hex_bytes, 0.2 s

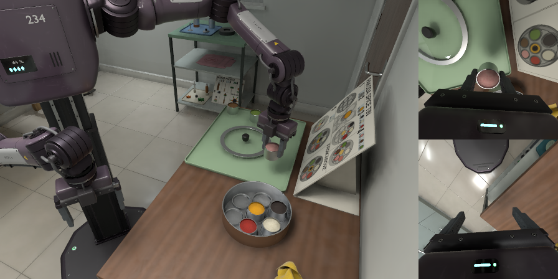R -284 557 429, 0 100 0, 91 0 42, 110. L 199 578 689, 0 100 0, 70 0 -71, 49. Base. Camera 689, -1 61 79, 100 1 0

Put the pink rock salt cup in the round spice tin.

8008008008008008000006128518038068079DF9BC800800800
